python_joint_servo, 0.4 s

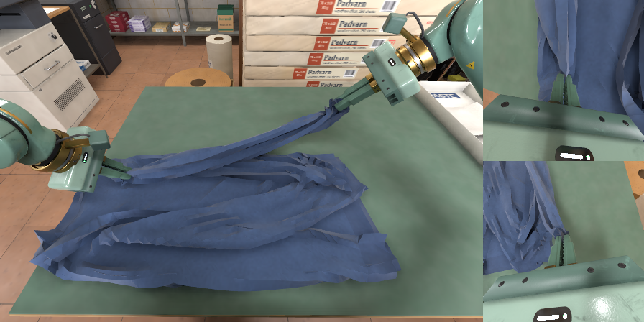R joints 80 45 -38 87 136 -113 -25, 594 -223 964, 10 65 -75, 98 8 20, 3. L joints 74 75 -60 132 99 -82 -18, 477 265 861, 36 -27 -89, -92 6 -39, 4. Torso joints 192. Base. Head 0 50. Camera 212 0 1219, 64 0 -77, 0 -100 0
right.servo_j([1.388, 0.794, -0.665, 1.522, 2.382, -1.969, -0.433])
right.gripper.move(0.003)
left.servo_j([1.296, 1.317, -1.051, 2.305, 1.729, -1.429, -0.311])
left.gripper.move(0.004)
torso.move(0.192)
base.move(0.000, 0.000, 0.000)
head.move(-0.001, 0.873)

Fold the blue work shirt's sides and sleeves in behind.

right.servo_j([1.290, 0.895, -0.604, 1.674, 2.526, -2.027, -0.616])
right.gripper.move(0.001)
left.servo_j([1.296, 1.317, -1.051, 2.306, 1.728, -1.431, -0.311])
left.gripper.move(0.002)
